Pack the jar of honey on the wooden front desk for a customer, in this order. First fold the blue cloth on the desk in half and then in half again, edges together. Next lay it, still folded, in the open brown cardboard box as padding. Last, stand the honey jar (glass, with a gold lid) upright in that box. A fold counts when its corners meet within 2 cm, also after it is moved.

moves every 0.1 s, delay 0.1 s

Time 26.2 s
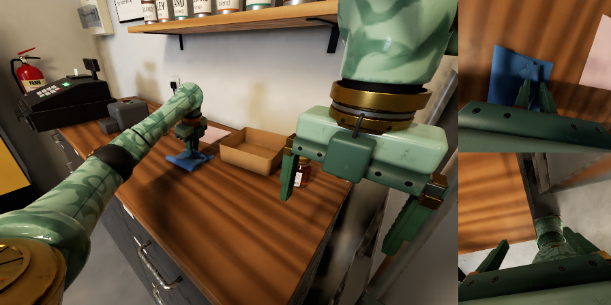C529 R533549293500600500574500433110e579500236 L467587409492597522559486580020e436559340

L505500506
L506501509
L508501510
L508500510
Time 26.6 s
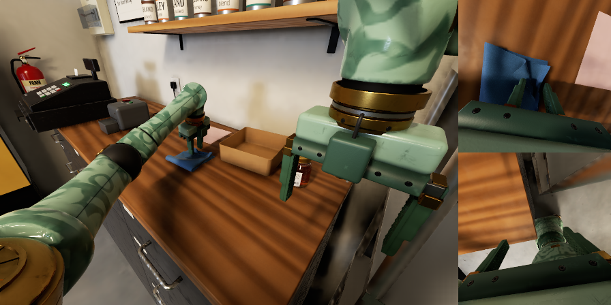C529 R533550293500600500574500433110e578500236 L470588413492597522559487580036e440559341

L508495510
L507488509
L505479506
L503475504
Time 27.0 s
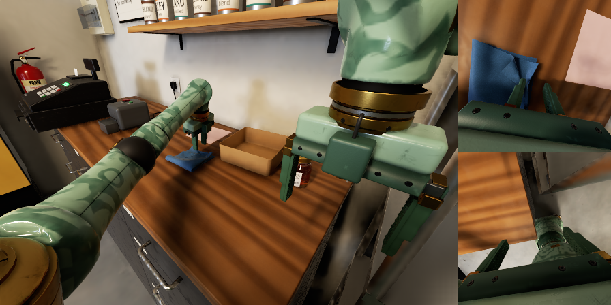C529 R533550293500600500574500433110e578500236 L473585417492597522559487580036e448555342

L501483502
L501494500
L500499500
hold
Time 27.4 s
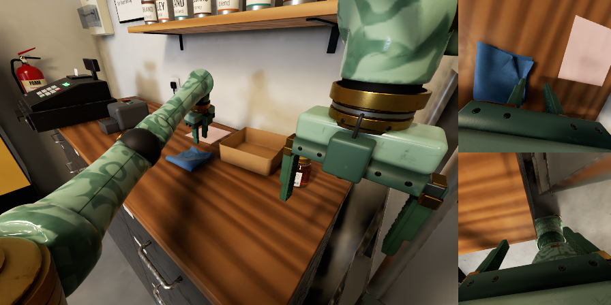C529 R533550293500600500574500433110e578500236 L474579418492597522559487580036e452550343

L499499498500498500477
L499501492499488498500
L498504486498478497500
L497505483497473496500
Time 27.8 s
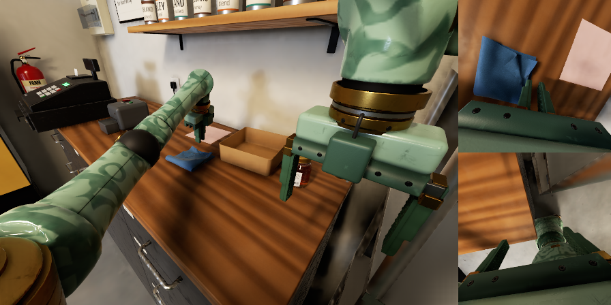C529 R533550293500600500574500433110e578500236 L474580416492598520548486587013e451551343

L496504482496472495500
L496504482496472495500
L497504482496472496500
L497504482496472496500
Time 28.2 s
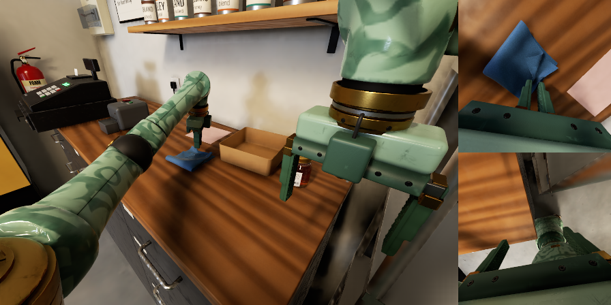C529 R533549293500600500574500433110e579500236 L472582408492599511507489599013e447554342

L497505483496472496500e480495497
L497507485497476496500
L497510488498483497500
L499515493498491498500
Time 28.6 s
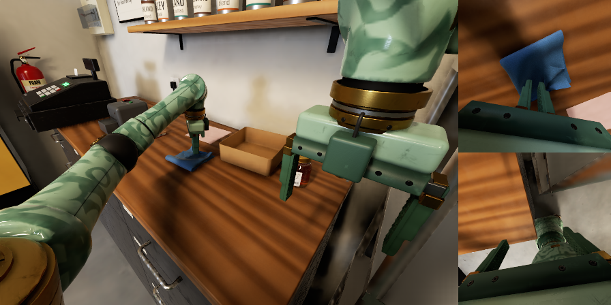C529 R533549293500600500574500433110e578500236 L471585401495600504469494595013e439553341

L500517498
L500513499
L499508499500500500500
L499503499
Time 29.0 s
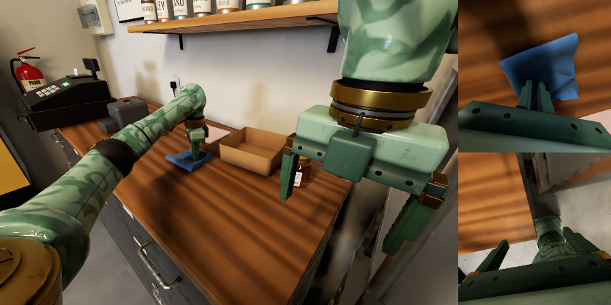C529 R533549293500600500574500433110e578500236 L471591400496600502465496593013e436556340

hold
L500501500
hold
L499501500500500500514
L498501503
L497502506500500500518
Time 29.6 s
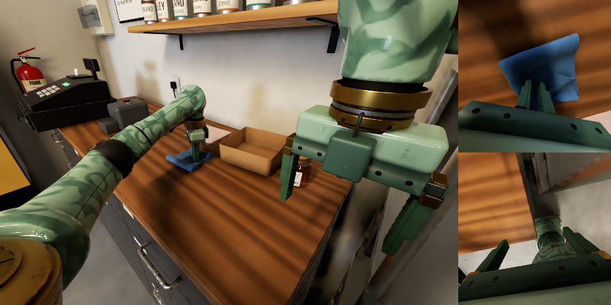C529 R533549293500600500574500433110e578500236 L471591400496600502465496593026e436556340

L497502508
L497502509500500501519
L496501510501500501500
L496501510501500500520
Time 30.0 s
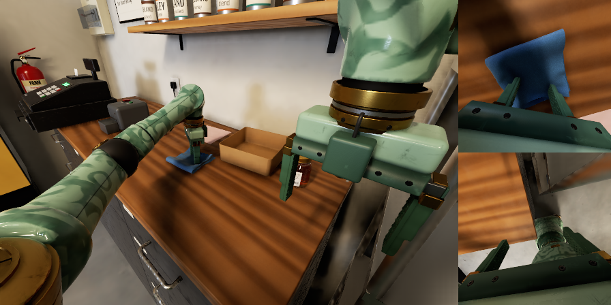C529 R533549293500600500574500433110e578500237 L470591404496600502464497593063e440556341

L495501511
L496501510
L497501506
L498499502
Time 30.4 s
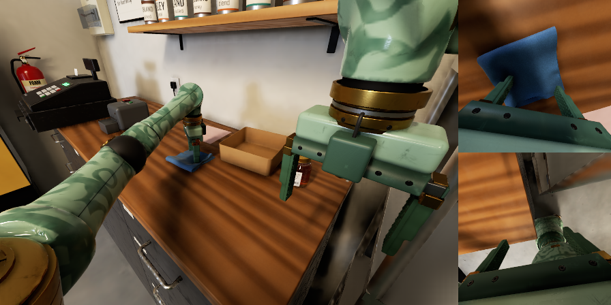C529 R533549293500600500574500433110e578500236 L468591408497600502464497593083e444554342

L500492499
L501485497
L501481496
L501481496
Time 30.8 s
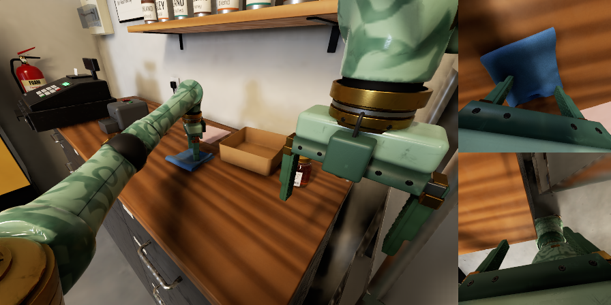C529 R533549293500600500574500433110e578500236 L468588408496600502464496593083e444553342

L501488497
hold
hold
hold
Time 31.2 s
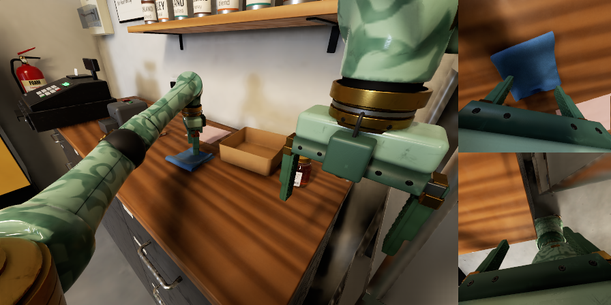C529 R533549293500600500574500433110e578500236 L469583407496600503464496593083e444551342

L499498502501513503485
L498497504502525505500
L498497505502529505500
L498498505502529505500
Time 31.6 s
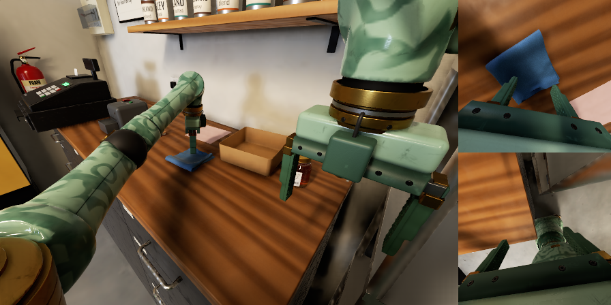C529 R533549293500600500574500433110e578500236 L468582408492600506488493599068e444551342

L498497505502529505500
L498497505503529505500
L498497505503529506500
L498497505502529506500
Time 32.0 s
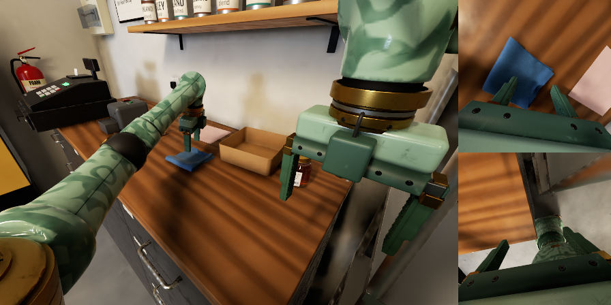C529 R533549293500600500574500433110e578500236 L467582411489598514533490594068e444553342

L498498505502529505500
L498498505502529505500
L497497505502529505500
L498497505502530505500
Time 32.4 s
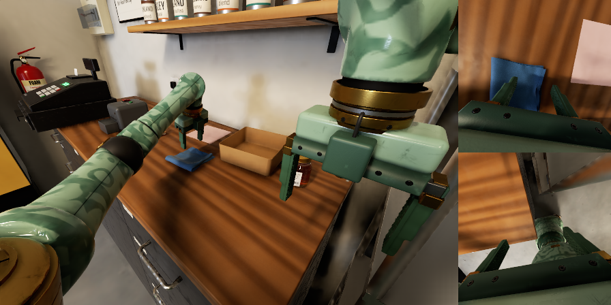C529 R533549293500600500574500433110e578500236 L466581413488597523571492570068e442555341

L498497505503530505500
L497497505503529505500
L497497505502529505500
L498497505502527505500
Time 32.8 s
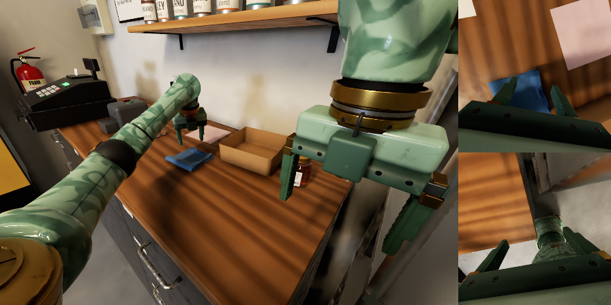C529 R533549293500600500574500433110e578500236 L465580416493595531595497532068e438557340

L499497504502516503500
L499498502
L499499501500501500500
hold
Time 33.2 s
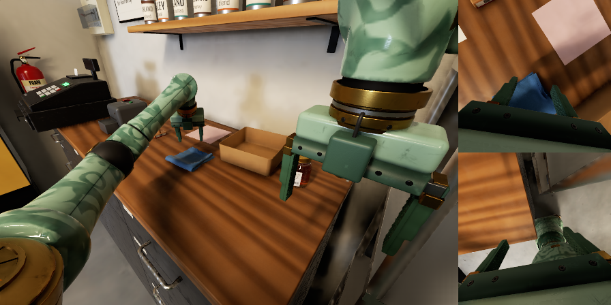C529 R533549293500600500574500433110e578500236 L465579417496594534599500512068e436557340

hold
hold
L499511501500500500506
L497522502
L497524502
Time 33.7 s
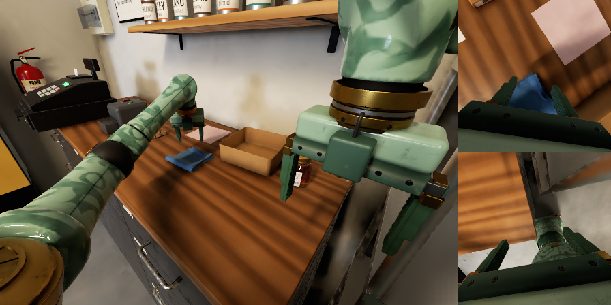C529 R533549293500600500574500433110e578500236 L465581418496594534599500512074e436558340

L498521501
L499518500
L499513500
L499507500
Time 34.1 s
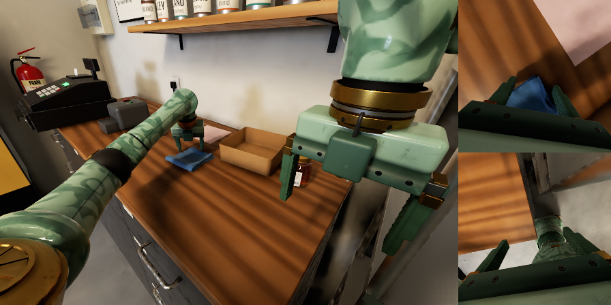C529 R533549293500600500574500433110e578500236 L464591418496594534599500512074e434562339

hold
L500505500499500501476
hold
hold
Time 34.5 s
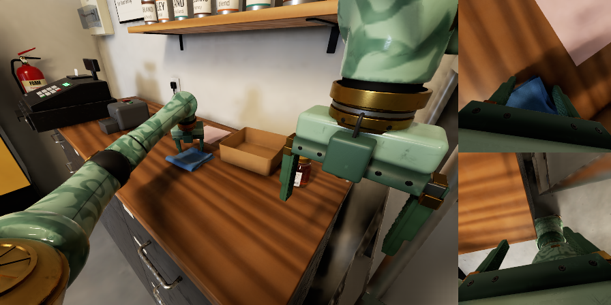C529 R533549293500600500574500433110e578500237 L464591419497594535599499512074e434562339

hold
hold
hold
L497506500499500501490
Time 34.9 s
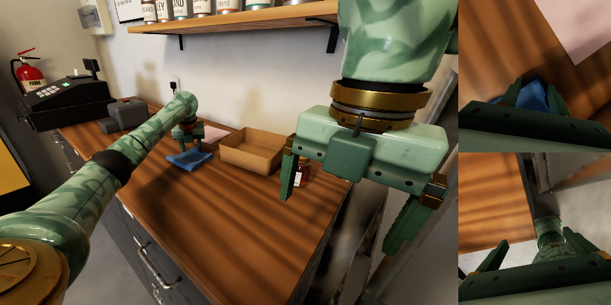C529 R533549293500600500574500433110e578500237 L464591419497594534599499512051e434562339

L497506500499500501490
L497506500500500501490
L498506500500500501490
L498506500499500501490
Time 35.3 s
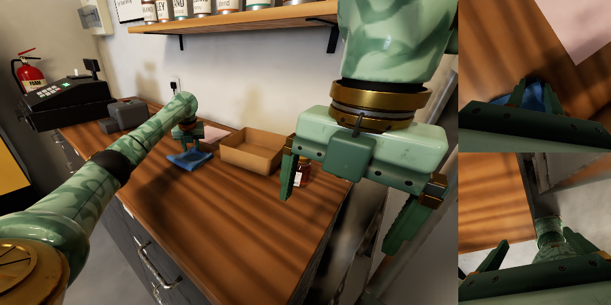C529 R533549293500600500574500433110e578500237 L464591419497594535599499512035e434562339

hold
hold
hold
L498506500499500501490
L498506500499500501490
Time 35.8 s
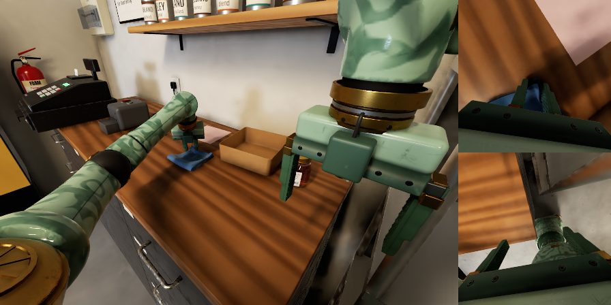C529 R533549293500600500574500433110e578500237 L464591419497594535599499512028e434562339

L497506500499500501490
L498506500499500501490
L498506500499500501494
L498506500499500501494
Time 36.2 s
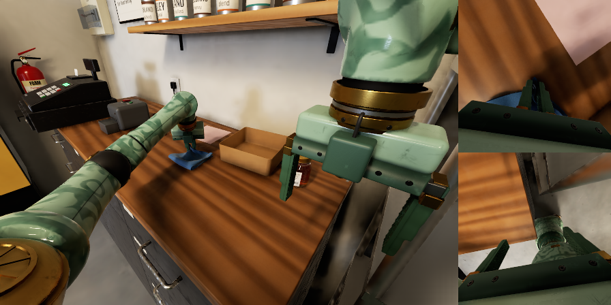C529 R533549293500600500574500433110e578500237 L464591419497594534599499512011e434562339

hold
hold
hold
L498506501500500501490
hold
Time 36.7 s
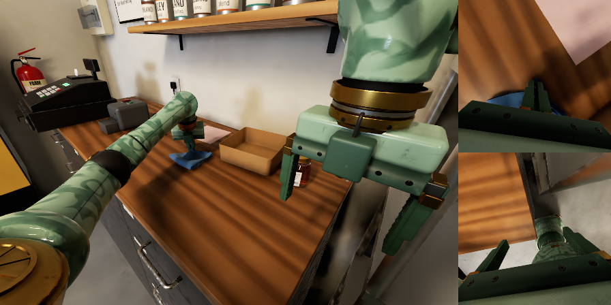C529 R533549293500600500574500433110e578500237 L464591419497594534599499512004e434562339

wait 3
L497505500
hold
L498500500
L498492499
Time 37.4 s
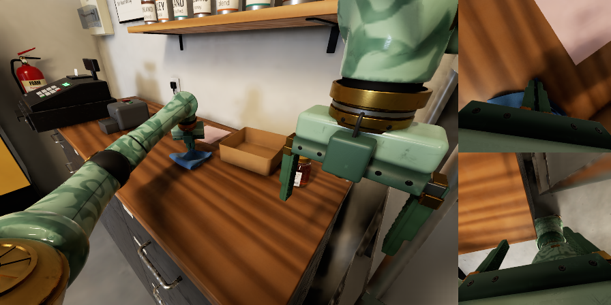C529 R533549293500600500574500433110e578500237 L464591419497594535599499511004e433562339

L499483498
L500478497
L500483497
L500492499
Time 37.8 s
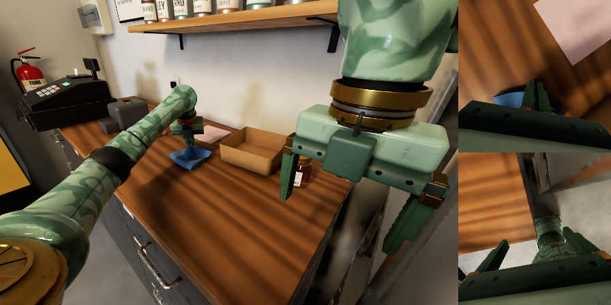C529 R533549293500600500574500433110e578500236 L464585418496594534599500511004e434560339

hold
hold
hold
L501484496504500500500
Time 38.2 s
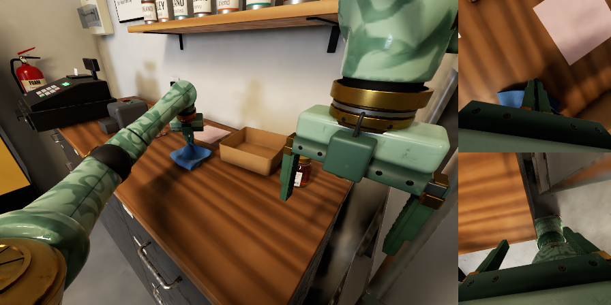C529 R533549293500600500574500433110e578500236 L464584417496594534599500511004e434559339

L502468492509500501500
L501462490511500501500
L502463491511500501500
L503462492511500501500
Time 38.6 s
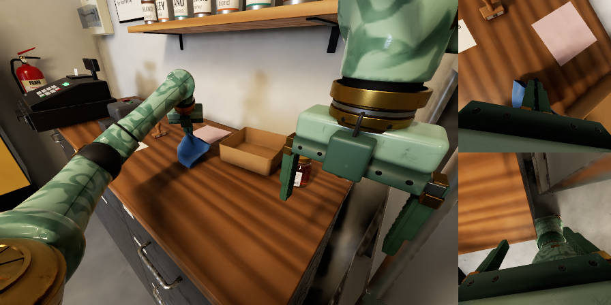C529 R533549293500600500574500433110e578500236 L464571414495588547599500512004e430557338

L504460493512500502500
L506458493513500502500
L507457493513500501500
L511459494512500501500
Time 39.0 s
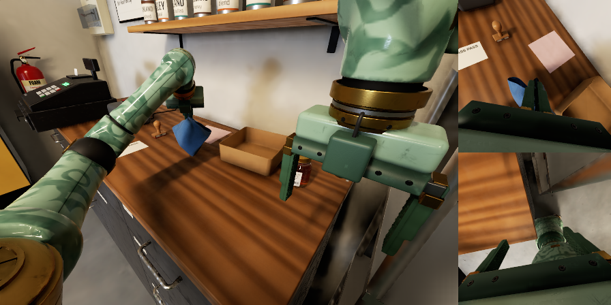C529 R533549293500600500574500433110e578500236 L467553411493578562599500512004e428554338

L517461494512500502500
L524466493512500502500
L530470493511500501500
L535476493509500501500
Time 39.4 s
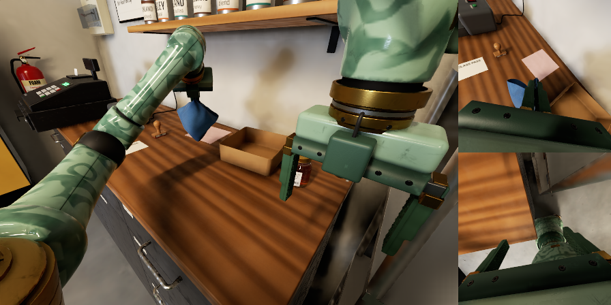C529 R533549293500600500574500433110e578500236 L475537408491565575599500512004e433550340

L538482493507500501500
L539489493505500501500
L540494493502500500500
L541498493
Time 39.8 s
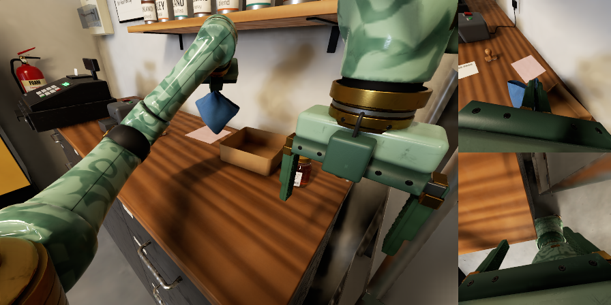C529 R533549293500600500574500433110e578500236 L492530405490558581599500512004e446548342

L542501493
L542502493
L540502493
L538505493
